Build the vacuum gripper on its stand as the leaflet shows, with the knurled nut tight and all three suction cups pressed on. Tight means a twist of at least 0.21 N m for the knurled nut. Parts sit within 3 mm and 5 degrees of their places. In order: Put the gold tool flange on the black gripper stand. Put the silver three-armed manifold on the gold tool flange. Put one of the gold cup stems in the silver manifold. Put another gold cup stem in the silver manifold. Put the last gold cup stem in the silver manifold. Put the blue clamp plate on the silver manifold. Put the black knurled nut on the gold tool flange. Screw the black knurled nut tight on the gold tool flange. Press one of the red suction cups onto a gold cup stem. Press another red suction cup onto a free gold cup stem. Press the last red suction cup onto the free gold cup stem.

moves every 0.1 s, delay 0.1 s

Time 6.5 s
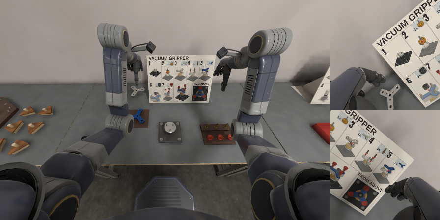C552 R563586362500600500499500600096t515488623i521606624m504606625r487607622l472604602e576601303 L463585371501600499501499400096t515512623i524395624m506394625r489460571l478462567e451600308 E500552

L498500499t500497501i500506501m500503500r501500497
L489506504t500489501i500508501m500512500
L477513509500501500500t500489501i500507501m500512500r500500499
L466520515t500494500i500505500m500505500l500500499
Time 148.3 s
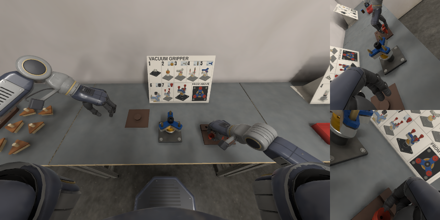C552 R558637315500600501460499592009t515530624i515562625m506545563r490542556l478542551e621581233 L431599322499600499401499490035t516478625i524428626m507428625r490460566l479461560e371562256 E500552

R491469501
R484462504
R475461507e508483543
R468464508e504482556
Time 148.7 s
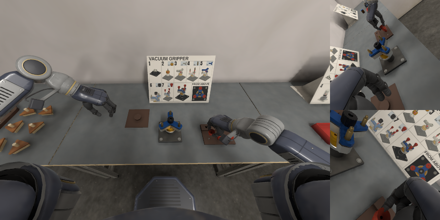C552 R555625316500600501460499592009t515530624i515562625m506545562r490542556l478542551e623576239 L431599322499600499401499490035t516478625i524428626m507428625r490460566l479461560e371562256 E500552

R463469508e497483564
R460473508e490483568
R458476507e482481569
R456479507e475481567
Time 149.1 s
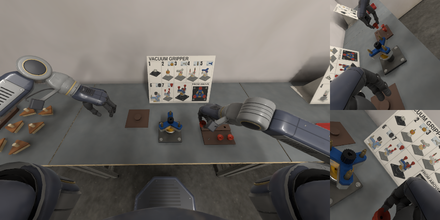C552 R539611319501600501460499592009t515530624i515562625m506545562r490542556l478542551e622568266 L431599322499600499401499490035t516478625i524428626m507428625r490460566l479461560e371562256 E500552

R454483505501500500500e467481564
R452487502e461482559
R452490500e455484553
R452494498e451486546
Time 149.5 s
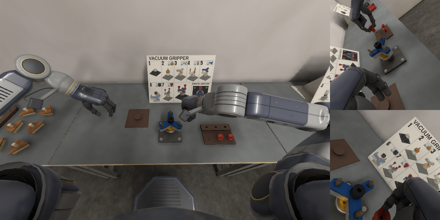C552 R519603322501600501460499592009t515530624i515562625m506545562r490542556l478542551e608559294 L431598321499600499401499490035t516478625i524428626m507428625r490460566l479461560e371561256 E500552

R455499496
R461503495
R471507496
R483511497
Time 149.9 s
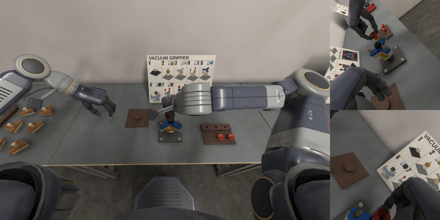C552 R499601320501600501460499592009t515530624i515562625m506545562r490542556l478542551e587554311 L431598321499600499401499490035t516478625i524428626m507428625r490460566l479461560e371561255 E500552

R493510498
hold
hold
hold
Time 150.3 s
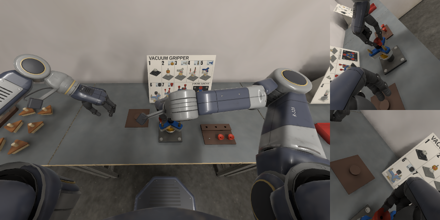C552 R494605320501600501460499592009t515530624i515562625m506545562r490542556l478542551e581556314 L431598321499600499401499490035t516478625i524428626m507428625r490460566l479461560e371561255 E500552

hold
R500502499501499500500
R500505498501499499500
R501506498
R501505499
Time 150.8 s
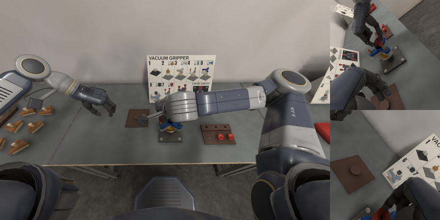C552 R494606320501600502459498591009t515530624i515562625m506545562r490542556l478542551e581557314 L431598321500600499401499490035t516478625i524428626m507428625r490460566l479461560e371561255 E500552

R500505499
R500505499
R501506499e501500500
R501506499
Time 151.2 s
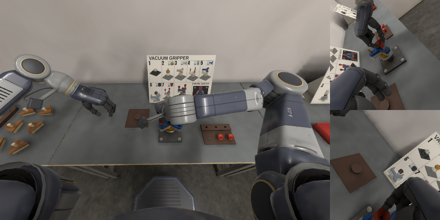C552 R494609320502600502459499591009t515530624i515562625m506545562r490542556l478542551e580558314 L431598321499600499401499490035t516478625i524428626m507428625r490460566l479461560e371561255 E500552

hold
hold
hold
hold
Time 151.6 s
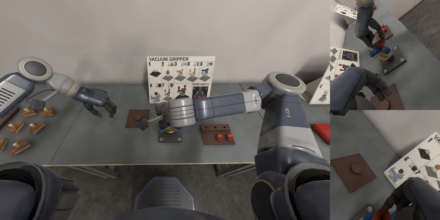C552 R494611320501600503459498591009t515529624i515562625m506545562r490542556l478542551e580559315 L431600322500600499401499490035t516478625i524428626m507428625r490460566l479461560e371562256 E500552

R502502499
R502499499
R501497499
R501495499
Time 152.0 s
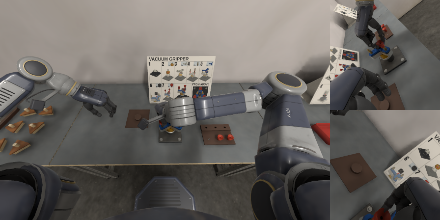C552 R494611320501600502459498591009t515529624i515562625m506545562r490542556l478542551e581559314 L431600321500600499401499490035t516478625i524428626m507428625r490460566l479461560e371562255 E500552

hold
hold
hold
hold
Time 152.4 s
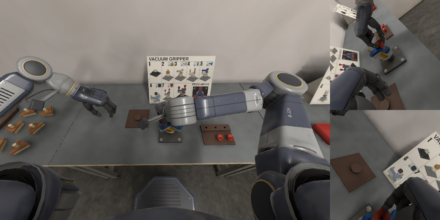C552 R494610320502600502459499591009t515529624i515562625m506545562r490542556l478542551e581559314 L431599321499600499401499490035t516478625i524428626m507428625r490460566l479461560e371562255 E500552

hold
R499495498
R499494498
R499493498
R499492498
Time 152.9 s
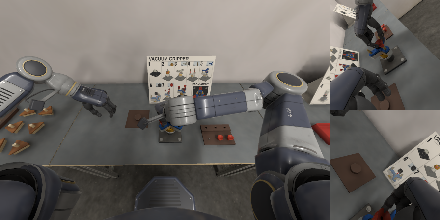C552 R494609320502600502459499591009t514529624i515562625m506545562r490542556l478542551e580558314 L431600321499600499401499490035t516478625i524428626m507428625r490460566l479461560e371562255 E500552

hold
hold
hold
R497497497503500497500t504519494i503483494r500501500
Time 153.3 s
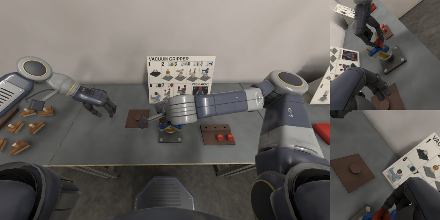C552 R494608320502600502459499591009t514529624i515562625m506545562r490542556l478542551e580558314 L431599321499600499401499490035t516478625i524428626m507428625r490460566l479461560e371562255 E500552

R496499495505501495500
R496502496504501496500
R498504497502500499500
R499505498
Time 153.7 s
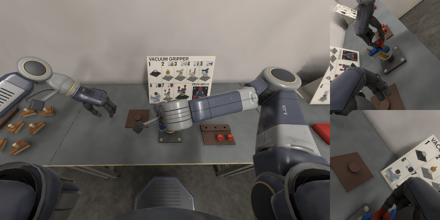C552 R493609319507600507460496592009t515530624i516562625m506545562r490542556l478542551e575556316 L431600321499600499401499490035t516478625i524428626m507428625r490460566l479461560e371562255 E500552

R500504499
R500502499
hold
hold
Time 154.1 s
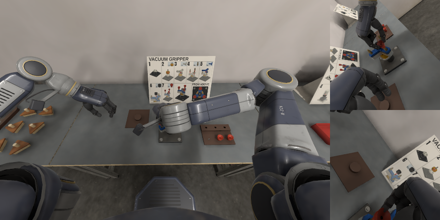C552 R493611319506600508460496591009t515530624i516562625m506545562r490543556l478542551e575557316 L431600321499600499401499490035t516478625i524428626m507428625r490460566l479461560e371562255 E500552

hold
R501498500
R501495500e501494499
R501493500
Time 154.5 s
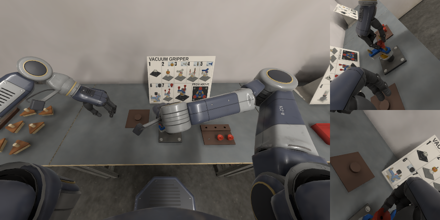C552 R493611319507600507460496591009t515530624i516562625m506545562r490543556l478542551e575557316 L431600321499600499401499490035t516478625i524428626m507428625r490460566l479461560e371562255 E500552

R500491499
R499492498
hold
hold
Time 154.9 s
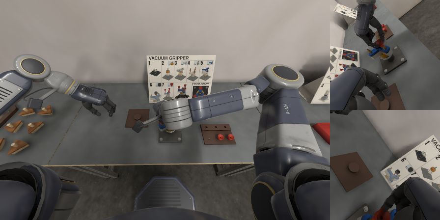C552 R493608319507600507460496592009t515530624i516562625m506545562r490543556l478542551e575554316 L431598321499600499401499490035t516478625i524428626m507428625r490460566l479461560e371561255 E500552

hold
R499494498
R499492498
R499491498
R498492499
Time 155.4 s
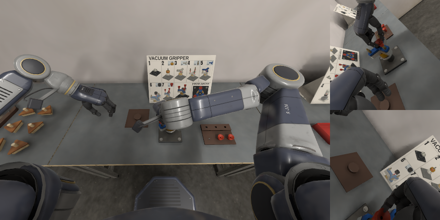C552 R494607319507600507460496592009t515530624i516562625m506545562r490543556l478542551e575554316 L431598321499600499401499490035t516478625i524428626m507428625r490460566l479461560e371561255 E500552

R499494499
hold
hold
hold
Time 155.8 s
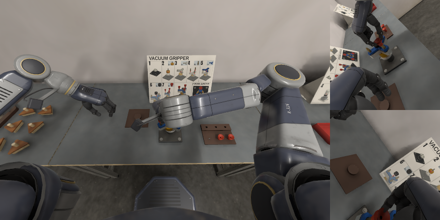C552 R493605319507600507460496591009t516530624i516562625m506545562r490543556l478542551e575553316 L431598321500600499401499490035t516478625i524428626m507428625r490460566l479461560e371562255 E500552

R503501499500500499500
R504502500500500497500
R504502500
hold
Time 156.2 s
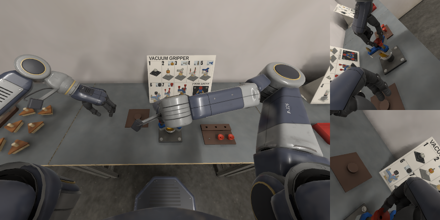C552 R494606320509599507460497591009t517530624i516562625m506545562r490543556l478542551e575553316 L431598321500600499401499490035t516478625i524428626m507428625r490460566l479461560e371562255 E500552

hold
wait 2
R503499499
hold
hold
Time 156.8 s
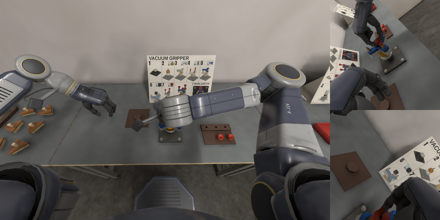C552 R494606320509599507460497591009t517530624i516562625m506545562r490543556l478542551e575553316 L431598321500600499401499490035t516478625i524428626m507428625r490460566l479461560e371562256 E500552

hold
R501502499501500500500
R501504499502500499500
R501504499
R501505499
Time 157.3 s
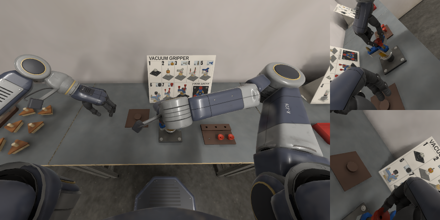C552 R494607320509599509459496591009t517530624i516562625m506545562r490543556l478542551e575553316 L431598321500600499401499490035t516478625i524428626m507428625r490460566l479461560e371562256 E500552

R501508500
R502511500
R500508499
R501509498e499502500
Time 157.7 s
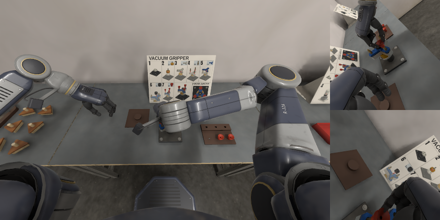C552 R494609320510599509460496591009t517530624i516562625m506545562r490543556l478542551e574555316 L431598321499600499401499490035t516478625i524428626m507428625r490460566l479461560e371562256 E500552

R501510499
Rt501517495i503482494
hold
hold
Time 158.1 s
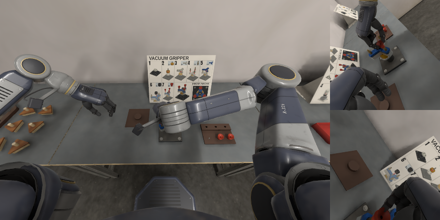C552 R494609320510599510459495591008t516530624i516562625m506545562r490543556l478542551e574554317 L431598322500600499401500490035t516478625i524428626m507428625r490460566l479461560e371562257 E500552

R503504500
R503500500
R503497500
R501496499
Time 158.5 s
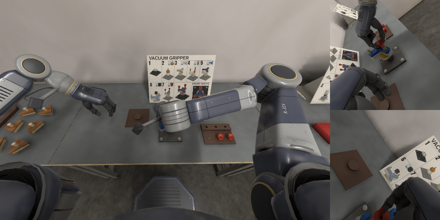C552 R494609320510599509460496591009t516530624i516562625m506545562r490543556l478542551e574554317 L431598322500600499401499490035t516478625i524428626m507428625r490460566l479461560e371561256 E500552

R501496498
hold
hold
hold
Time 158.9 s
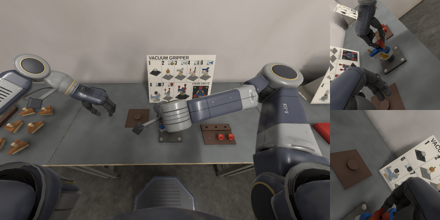C552 R495608319510599509460496591009t516530624i516562625m506545562r490543556l478542551e574554316 L431598321499600499401499490035t516478625i524428626m507428625r490460566l479461560e371561255 E500552

R499499499t500509498i501491498
R500500499t501500500i500499500
Rt500499500i500501500
Rt500498500i500503500
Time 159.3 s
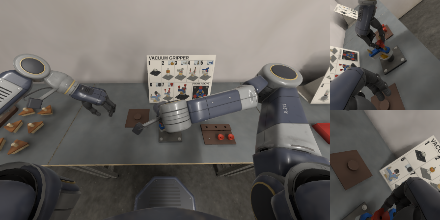C552 R494609320510599509460496591011t516528624i516563626m506545562r490543556l478542551e574554316 L431598321499600499401499490035t516478625i524428626m507428625r490460566l479461560e371561255 E500552

Rt500497500i500503500
Rt500492500i500509500m500500502r500499502l500499501
Rt499489500i500511500m500498507r500497503l501498504
Rt499493500i500509500m500499508r500498506l500499503
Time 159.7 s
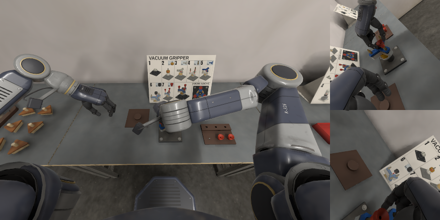C552 R494608320510599509460496591019t516523624i516569626m506545563r490542557l478542551e574554316 L431598321499600499401499490035t516478625i524428626m507428625r490460566l479461560e371561255 E500552

R501499499m500498508r500499504l501498505
R502489499m500500505r500500503l500500503
R506476499m500500504r500500502l500500503e507487496
R523481500499501501500r500500502l500500502e528491488
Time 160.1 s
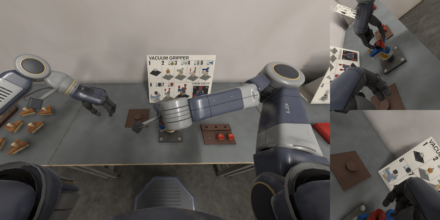C552 R495605320510599509460496591027t515518624i516576626m506543572r490540562l478540556e575553316 L431598321500600499401499490035t516478625i524428626m507428625r490460566l479461560e371561255 E500552

R543495501498501502500r500500502e552503475
R554506501r500500502e564511463
R555511501499500502500r500500502l501500501e564517453
R553514500499500502500r500500502e560520444
